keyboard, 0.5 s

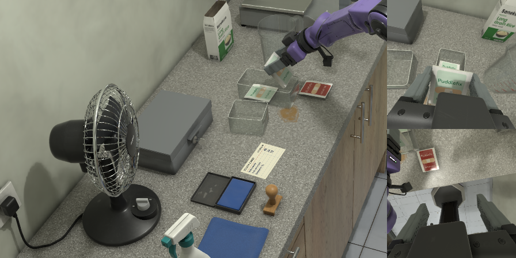R 307 971 1613, 0 100 0, 46 0 89, 94. L 80 1094 1565, -68 64 34, 45 0 89, 72. Camera 1229, -9 64 76, 99 15 0

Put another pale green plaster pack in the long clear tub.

L> f28 w1 x3
